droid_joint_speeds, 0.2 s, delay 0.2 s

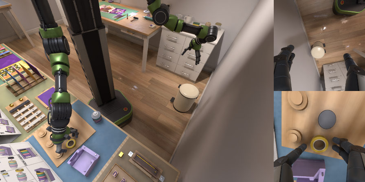R joints 21 6 67 -31 -41 -130, 488 -419 33, 0 0 -100, -59 81 0, 67, tips 0 -43 145, 12 42 147, -12 41 146. L joints 41 33 51 -27 -113 -45, 443 594 169, 0 0 -100, -100 0 0, 126, tips 0 75 145, 12 -74 147, -12 -74 147. Torso joints 843. Base. Camera 882 -278 761, -51 40 -76, 59 81 3

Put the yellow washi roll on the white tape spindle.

[0.00, 0.00, -0.01, 0.00, 0.00, 0.01, 0.47, 0.000, 0.000, 0.000, 0.000, 0.000, 0.000, 0.000, 0.000, 0.000, 0.00, 0.00, 0.00, 0.00, 0.00, 0.00, 0.00, 0.000, 0.000, 0.000, 0.000, 0.000, 0.000, 0.000, 0.000, 0.000, 0.000, 0.000, 0.000, 0.00]
